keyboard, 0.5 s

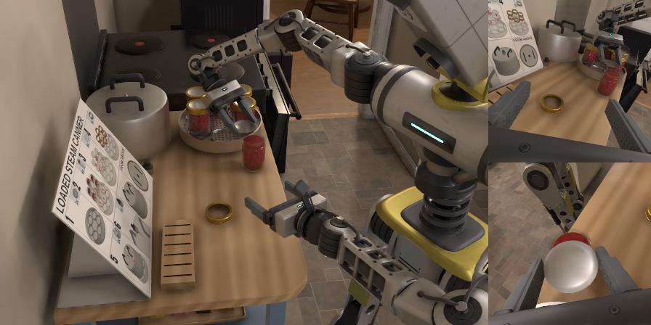R 3 771 1249, 58 60 -55, -70 0 -72, 63. L 61 713 870, -55 18 82, 83 0 55, 94. Base. Camera 891, 0 59 81, 100 -1 0

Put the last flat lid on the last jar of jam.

R> d25 f6 s26 x4
